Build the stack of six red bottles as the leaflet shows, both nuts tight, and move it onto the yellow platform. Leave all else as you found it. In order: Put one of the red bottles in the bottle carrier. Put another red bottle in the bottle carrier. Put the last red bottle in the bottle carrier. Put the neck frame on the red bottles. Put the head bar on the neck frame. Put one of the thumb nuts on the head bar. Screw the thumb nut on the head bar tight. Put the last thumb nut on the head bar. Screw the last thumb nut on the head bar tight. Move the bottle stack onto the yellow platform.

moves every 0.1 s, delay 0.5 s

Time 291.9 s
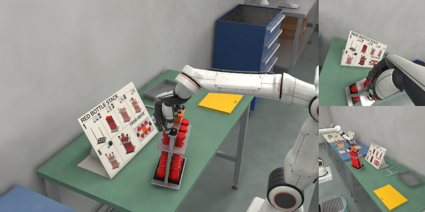C530 R507690537500600500455500589008t522552676i534582678m509582678r485557592l470555583e624628476

R501503499t499493501
R499503499
R497503500
R495503501t500494502
R494503501t500495502
R493503501
R493502501t498497501
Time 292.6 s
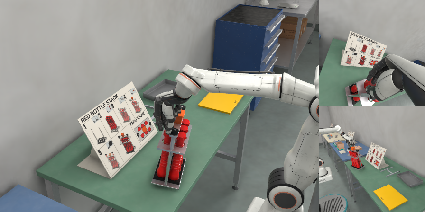C530 R507689537500600500455500589012t520549676i534583678m509582678r485557593l470555584e624628476

R493501501
R493500501t498497500
R493500501t498498500
R494499501
R494498502t497500500
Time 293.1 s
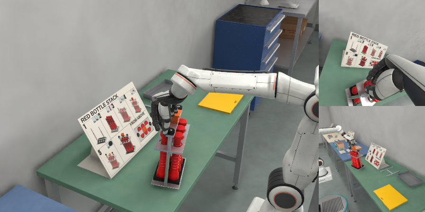C530 R504690538500600500455500589013t522548678i534583678m509582678r485557593l470555584e621627477

R495494502t498501499
R497489501t500503499
R499484500t501503499
R500482499
R501484500
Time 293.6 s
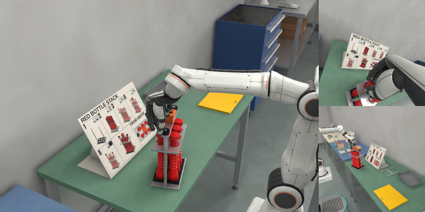C530 R499690539500600500455500589014t522547678i534583678m509582678r485557593l470555584e616627479

R501489500t501501500
R501495500
hold
hold
hold
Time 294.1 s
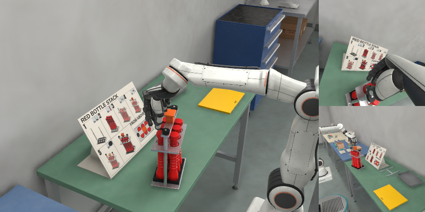C530 R497684539500600500455500589012t520549677i534583678m509582678r485557593l470555584e615627480

Rt500493502i501510503m500504501r500499502
Rt499473504i500531505m500520504r500498519l501498505
Rt500455502i500549502m499544504r498515555l501501537
Rt501448498i497543498m498550501r495555575l496533566
Rt501462496i496536494m497545497r497588558l488582558
Rt500476496r499577524l489587525
Rm499513497l495553497
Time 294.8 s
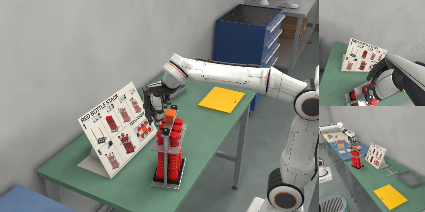C530 R497681539500600500455500589013t521549677i534585679m509583678r485557594l470555584e614627480

Ri499502499r500515497l500520491
R501498500t500503501i499498501m500499499r500500499l501496502
R501495500t500510501i500492501m500492500r500492499l500491504
R501491501t500514501i500487501m500488500r500489500l499488505
R501487501t500512500i500487500m500488500r500489500l499488502
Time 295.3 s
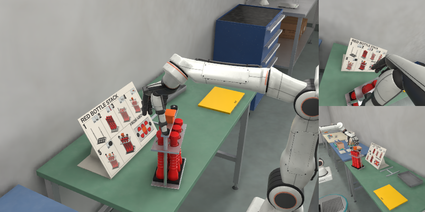C530 R497681539500600500455500589135t521489676i531646678m506645679r482635675l461626655e614627480

R501487501t500510500i500489500m500488500r500488500l500488501
R501490500t500512500i500489500m500488500r500488500l500489500
R501494500t500512500i500488500m500488500r500488500l500496500
Rt500511500i500489500m500488500r500488500l500497500
Rt500510500i500489500m500488500r500488500
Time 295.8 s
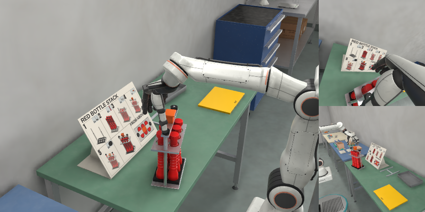C530 R497680539500600500455500589129t521492677i530642678m506644678r482642673l461631654e614627480

Rt500510500i500495500m500489500r500490500
Rt500506500i500496500m500499500r500496500l500502500
Rt500499500i500498500m500499500r500498500l500501500
Rt500499500i500499500m500499500r500499500
Rt501511499i500494500m500494500l500499500
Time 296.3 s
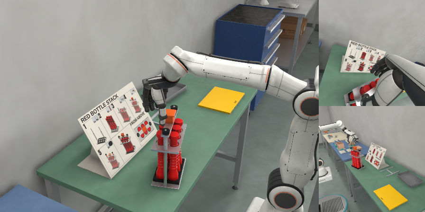C530 R497675539500600500455500589088t521512677i530621678m506622678r482622673l461616655e614627480

Rt500503500i500497500m500497500 B501495500
Rt500511499i500493499m500497499 B503485500
Rt499496500i500501500m500501500 B505474500
B507465499
B509456499
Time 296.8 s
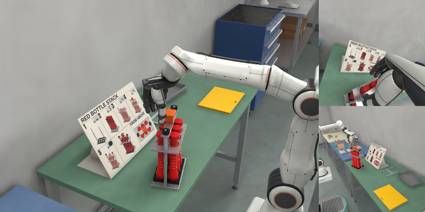C530 R497675539500600500455500589074t521519677i530614678m506614678r483613673l461615655e614627480

B510449499
B511442499
R501499501 B512439499
B513436499
B513434499
